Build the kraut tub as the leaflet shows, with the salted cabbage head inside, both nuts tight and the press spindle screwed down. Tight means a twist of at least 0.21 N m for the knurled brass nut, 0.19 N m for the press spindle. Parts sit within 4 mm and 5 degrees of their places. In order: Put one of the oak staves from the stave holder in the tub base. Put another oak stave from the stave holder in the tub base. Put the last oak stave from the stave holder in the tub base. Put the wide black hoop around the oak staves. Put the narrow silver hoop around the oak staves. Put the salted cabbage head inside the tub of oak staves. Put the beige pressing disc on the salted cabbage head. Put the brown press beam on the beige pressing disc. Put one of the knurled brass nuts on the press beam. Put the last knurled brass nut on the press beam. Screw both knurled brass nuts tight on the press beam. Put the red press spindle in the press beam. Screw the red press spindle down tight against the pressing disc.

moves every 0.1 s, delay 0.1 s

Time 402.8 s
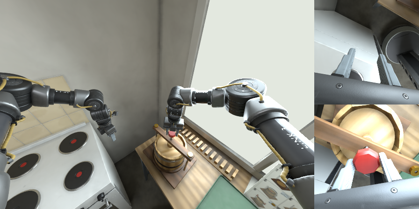C538 R524642352500600500596500471049e571550322 L428645347500600500577500437044e385543318

R500504500500560500500e498500500
R500504500500561500500e499503500
R500504500500561500500e499502500
R500504500500561500500e499503500
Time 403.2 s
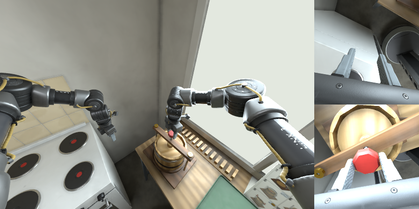C538 R524643352500600500538500407049e571550322 L428646347500600500577500437044e385544318

R500504500500560500500e499503500
R500504500500560500500e499504500
R501504500500561500500e501506500
R501504500500561500500e500503500
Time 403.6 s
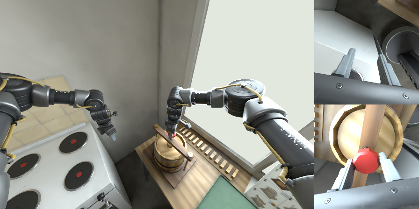C538 R523643352500600500452500412049e571551322 L428646347500600500577500437044e385544318

R501504500500561500500e500504500
R501504500500561500500e502511500
R501504499500556500500e504513501
R501503499500536500500
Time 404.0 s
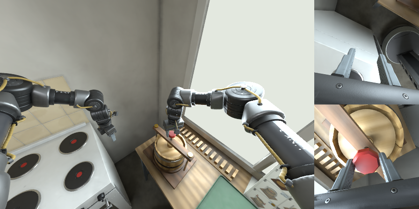C538 R524644352500600500402500482049e572553322 L428646347500600500577500437044e385544318

R500503499500514500500
hold
hold
R500500500500500500500
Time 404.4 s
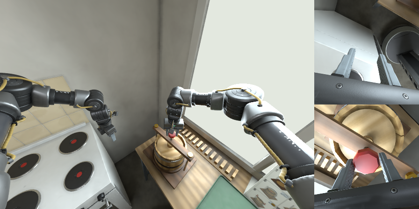C538 R524644352500600500400500505049e572555322 L428646347500600500578500437044e385544318

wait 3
R500500500500500500514
R500500500500500500512
hold
hold
R500500500500498500500
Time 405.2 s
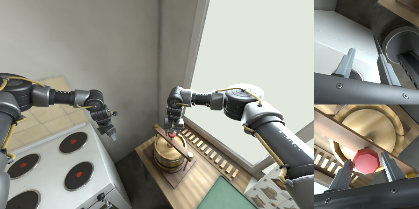C538 R524644352500600500400500505061e572555322 L428646347500600500577500437044e385544318

R501501499500479500500
R501502498500456500500
R500502499500443500500e497488500
R500501500500441500500
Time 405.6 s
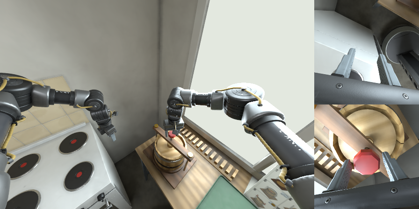C538 R524645352500600500404500474061e572554322 L428646347500600500577500437044e385544318

R500500500500441500500
R500499500500440500500e494484499
R500500500500440500500
R500499500500440500500
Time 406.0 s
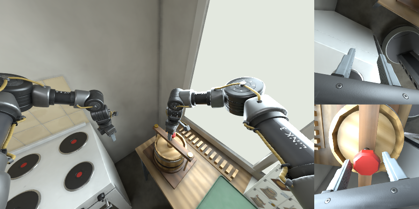C538 R524645352500600500459500409061e570548321 L428646347500600500577500437044e385544318

R501500499500440500500e491484498
R501500499500440500500
R500499500500440500500e495493499
R500499500500441500500e499499500
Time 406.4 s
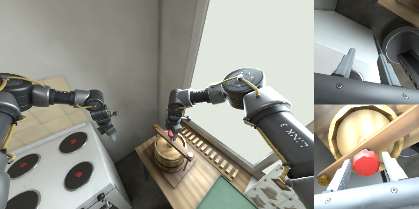C538 R524645351500600500545500410061e566541321 L428646347500600500577500437044e385544318

R501501500500441500500e502501500
R501500500500441500500e500500500
R500500500500441500500e500500500
R499500500500441500500e501500500
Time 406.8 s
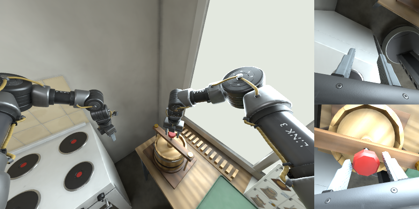C538 R524645351500600500597500477061e566541321 L428646347500600500577500437044e385544318

R500500500500441500500e500500500
R500499500500440500500e500500500
R500499500500440500500e502500500
R500500500500440500500e501500500
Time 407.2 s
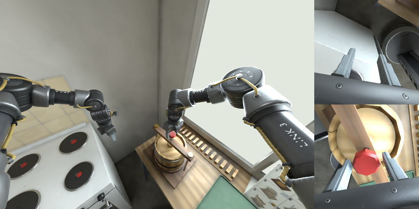C538 R524645352501600500580500560061e566541321 L428646347500600500578500437044e385544318

R501500500500441500500e499499500
R500500499500441500500e501500500
R500500499500440500500e501500500
R500500500500440500500e498499500
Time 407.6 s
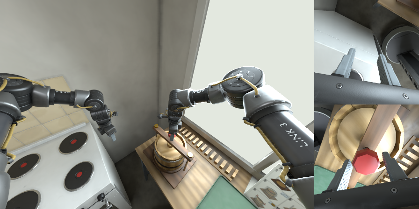C538 R524645352500600500504500600061e566541321 L428646347500600500577500437044e385544318

R500500500500440500500
R500500500499442500460
R500500499499460500460
R500499500500483500460
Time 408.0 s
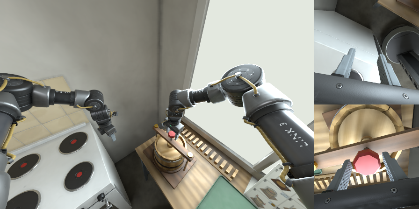C538 R524645351500600500426500568061e564538320 L428646347500600500578500437044e385544318

R500500499500497500460
R500500499500501500490
R500501499500520500490
R500501499500544500490
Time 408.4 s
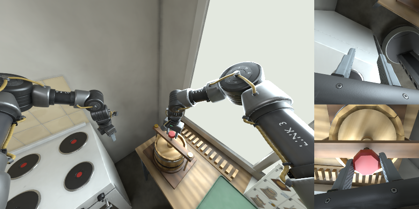C538 R524645352500600500417500556049e563537320 L428646347500600500577500437044e385544318

R500501499500558500500
R500501499500561500500
R500501500500561500500
R500501500500561500500
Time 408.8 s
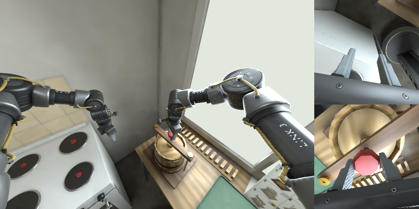C538 R524645351500600500477500597049e567543321 L428646347500600500577500437044e385544318

R500501500500561500500
R500501500500561500500
R500501500501560500500
R500501500501560500500e506511501
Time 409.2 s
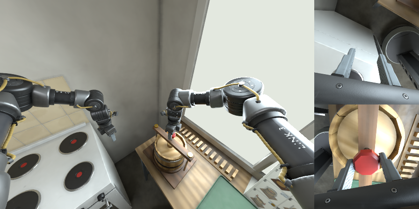C538 R524646352500600500562500578049e570550322 L428646347500600500577500437044e385544318

R500501500501561500500e502505500
R500501500500561500500e500499500
R500501500500560500500e500499500
R501501500500561500500e500500499
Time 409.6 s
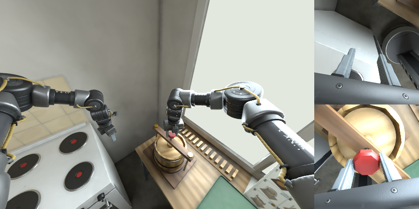C538 R524646352500600499600500502049e571552322 L428646347500600500577500437044e385544318

R501501500500560500500e502502500
R501501500500561499500e501502501
R501501500500560499500e498501500
R501501500500561500500e500500500
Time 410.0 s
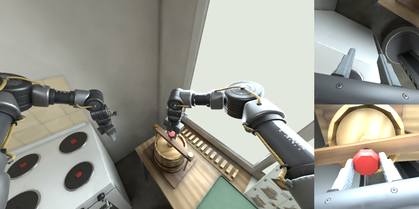C538 R524646351500600500564500423049e572553322 L428646347500600500578500437044e386544318

R501501500500561499500e500499501
R501501500500561499500e500500501
R501501500500560500500e501501500
R501501500500560500500e500499500
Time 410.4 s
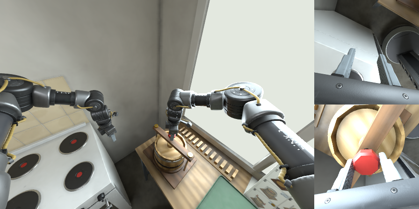C538 R524646352499600500480500402049e572553322 L428646347500600500578500437044e385544318

R501501500500560500500e500502500
R501501500499560500500e501502501
R501501499499560500500
R501501499500559500500e503509501
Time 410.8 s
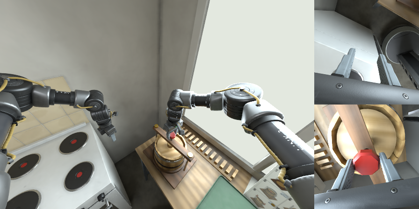C538 R524647352500600500411500454049e572554322 L428646347500600500578500437044e386544318

R501501499500540500500
R501500499500517500500
hold
hold
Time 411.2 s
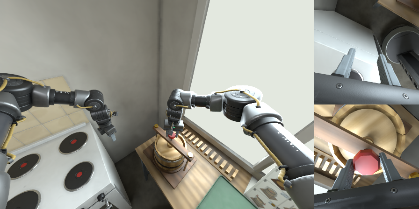C538 R524647352500600501401500511049e572556322 L428646347500600500578500437044e386544318

R501500499500499500514
R501500499500499500512
hold
hold
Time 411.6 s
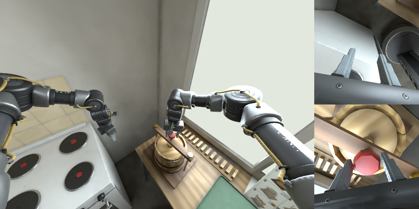C538 R524647352500600500401500511063e572556322 L428646347500600500577500437044e386544318

R499500500500498500500
R499500500500480500500
R499500500500457500500
R500500500500443500500
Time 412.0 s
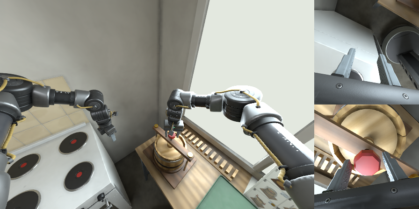C538 R524647352500600500400500499061e572556322 L428646347500600500577500437044e385544318

R500500500500440500500e495484500
R500499500500440500500
R500499500500440500500
R500500499500440500500e492485499
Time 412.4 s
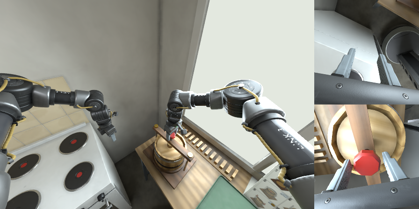C538 R524647352500600500435500424061e570550322 L428646347500600500578500437044e385544318

R500500500500439500500
R500499500500439500500
R500499500500439500500
R500500500500440500500e497495499
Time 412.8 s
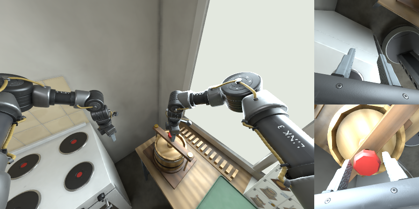C538 R524647352500600500519500402061e567544321 L428646347500600500577500437044e386544318

R500500500500440500500e498501500
R501500500500440500500e501501500
R500499500500440500500e501501500
R500500499500439500500e502501500
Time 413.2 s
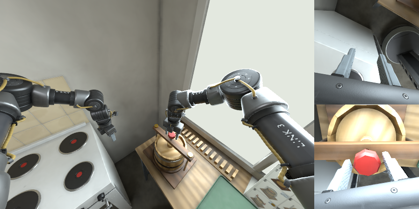C538 R524647352500600500582500443061e566543321 L428646347500600500577500437044e385544318

R500500499500440500500e500500500
R500500500500440500500e500499500
R500500500500439500500e501500500
R500500500500440500500e499500500
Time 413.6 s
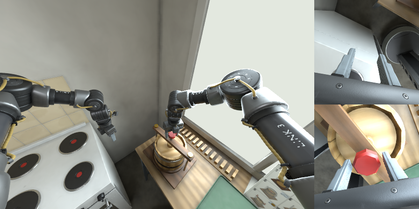C538 R524647352500600500592500539061e566543321 L428646347500600500578500437044e385544318

R500500500500440500500e499499500
R500500500500440501500e501500500
R500500499500439501500e501500500
R501500499500440500500e499499500
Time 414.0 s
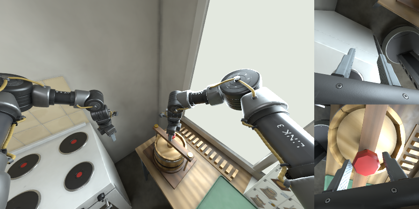C538 R524647352500600500527500596061e566543321 L428646347500600500577500437044e385544318

R501499500500440500500e500499500
R500500500500440500500
R500500500500441500460
R500499500500460500460
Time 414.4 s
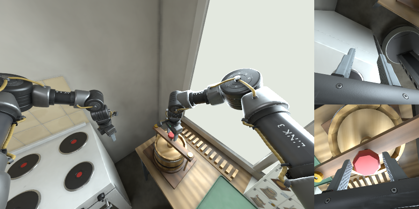C538 R524647351500600500442500581061e565542321 L428646347500600500577500437044e385544318

R500499499500484500460
R500500500
R501500500500500500490
R501500500500500500490
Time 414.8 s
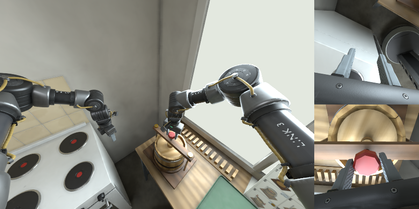C538 R524647352500600500417500556049e563539320 L428646347500600500577500437044e386544318

R501500500500502500490
R501500500500520500500
R501500500500544500500
R501501500500557500500
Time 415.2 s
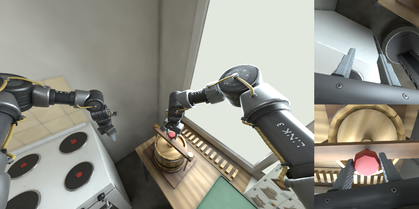C538 R524647352500600500424500565049e564540320 L428646347500600500577500437044e386544318

R501500500500560500500
R501500500500560500500
R501500500500561500500
R501500500500561500500
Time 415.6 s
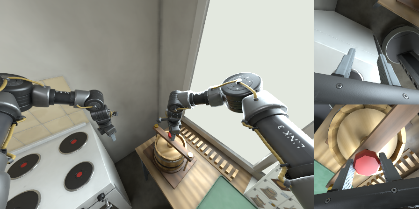C538 R524647351500600500499500600049e568546321 L428646347500600500577500437044e386544318

R501500500500560500500
R501500500500560500500
R501501500500561500500e503509500
R501500499500560500500e502504499
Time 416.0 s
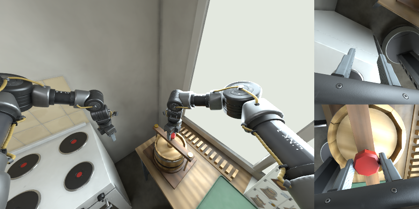C538 R524648352500600500578500563049e571554322 L428646347500600500577500437044e386544318

R501500499500560500500e500501500 Le501500500
R501500499500560500500e500501500 Le501500500
R500500499500560500500e499501500 Le501500500
R500500499500561500500e499498500
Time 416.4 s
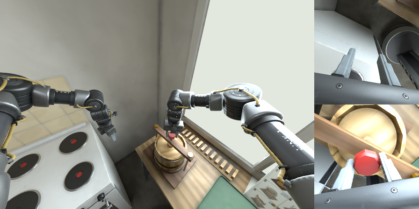C538 R524648352500600500598500480049e572554322 L428646347500600500577500437044e386544318

R500500499500561500500e499500500 Le500499500
R500500500500560500500e500500500
R500500500500560500500e501503500
R500500500500561500500e501501501
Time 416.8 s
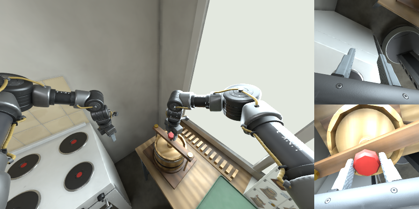C538 R524648352500600500555500416049e571555322 L428646347500600500577500437044e386544318

R500500500500561500500e500498501
R500500500500560500500e500501500
R500500500500560500500e499501500 Le501500500
R500500500500561500500e500499501
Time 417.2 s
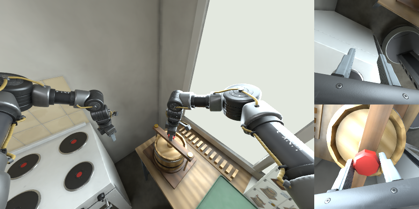C538 R524648352500600500459500409049e571555322 L428646347500600500578500437044e386544318

R500500500500560500500e500501500
R500500501500561500500
R500500501500560500500
R501500501500541500500e501508501
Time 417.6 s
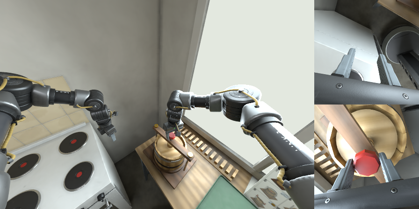C538 R524648352500600500403500474049e572557322 L428646347500600500577500437044e386543318

R501500501500517500500
hold
hold
R501500501500500500515
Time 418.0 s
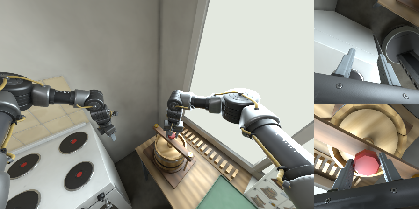C538 R524649352500600500401500511049e572559322 L428646347500600500578500437044e386543318

R501500501500500500512
hold
hold
R499500499500498500500
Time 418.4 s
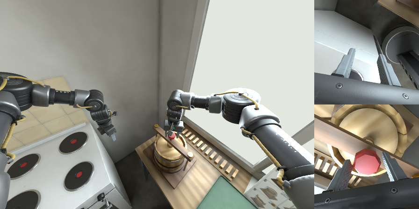C538 R524648352500600500401500512061e572559322 L428646347500600500578500437044e386543318

R499500499500479500500
R500500499500456500500
R500499499500443500500e497484501
R500499499500441500500
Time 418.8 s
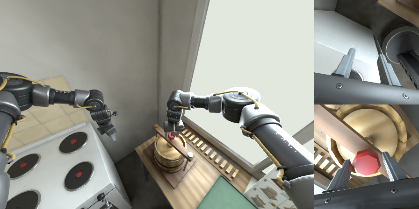C538 R524649352500600500402500480061e572557322 L428646347500600500577500437044e386543318

R500499500500440500500
R500500500500440500500
R500500500500440500500e492483499
R500500500500440500500
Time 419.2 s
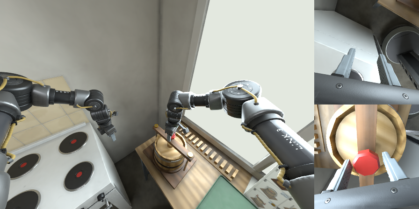C538 R524649352500600500453500412061e570551322 L428646347500600500577500437044e386543318

R500499499500440500500
R500499500500440500500
R500499500500440500500e496491499
R500500500500440500500e499498500
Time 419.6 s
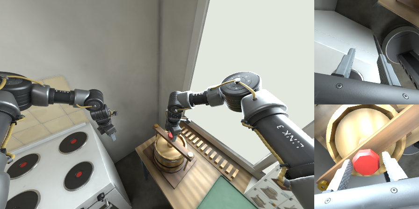C538 R524648352500600500539500408061e566544321 L428645347500600500577500437044e386543318

R500500500500440500500e502500500
R501500500500440500500e500499500
R500499500500440500500e500499500
R500500499500440500500e502501500
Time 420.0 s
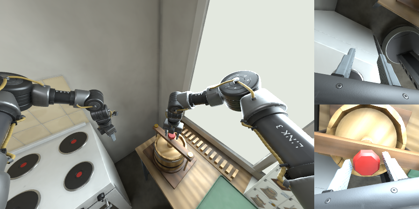C538 R524648352500600500596500473061e566544321 L428646347500600500578500437044e386543318

R500500499500440500500e502501500
R500499500500440500500e500499500
R500499501500440500500e500499500
R500501500500440500500e501501500
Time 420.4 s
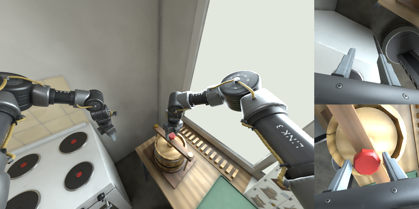C538 R524648352500600500582500557061e566544321 L428646347500600500577500437044e386543318

R500501500500440500500e500500500
R500500500500440500500e499499500
R500499500500440500500e501500500
R500500499500440500500e501500500
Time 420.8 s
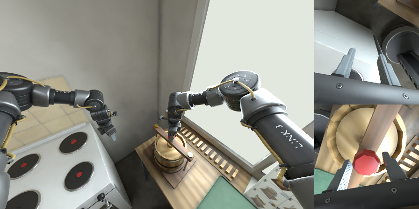C538 R524649352500600500518500598061e566544321 L428646347500600500577500437044e386543318

R500500499500439500500e498499500
R500500500500442500460
R501500500500460500460
R500499500500483500460
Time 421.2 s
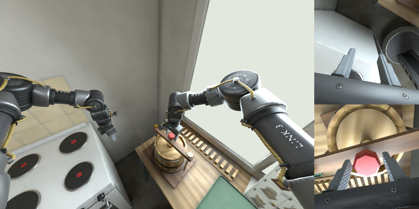C538 R524649351500600500436500577061e565543321 L428646347500600500578500437044e386544318

R500499500500496500460
R501500499500500500490
R501500499500501500490
R501500500499502500490
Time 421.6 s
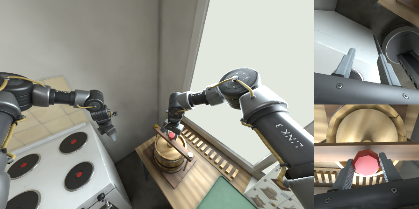C538 R524649351500600501418500557049e564542321 L428646347500600500577500437044e386544318

R500500500500520500500
R500500499500544500500
R500500500500558500500
R500500500500560500500
